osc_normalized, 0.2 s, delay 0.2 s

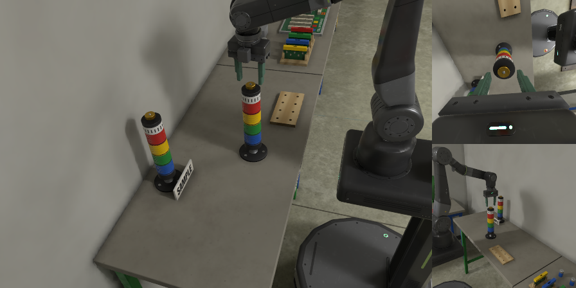R 466 -12 311, 0 0 -100, -99 12 0, 57. Base. Camera 200 856 911, 31 -66 -69, -94 -33 -10

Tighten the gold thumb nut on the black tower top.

[-0.077, -0.003, 0.168, 0.000, 0.000, 0.000, -0.12, 0.000, 0.000, 0.000]
